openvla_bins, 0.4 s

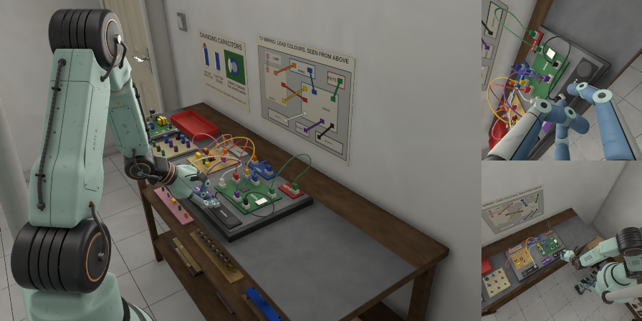R -82 99 1150, 67 40 63, -53 85 3, 29, tips 0 29 102, 17 9 147, -17 10 147. Base. Camera 758, -8 -87 -49

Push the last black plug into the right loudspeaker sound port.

182 118 61 133 162 145 52 128 128 128 128 128 128 128 128 128 128 128 128
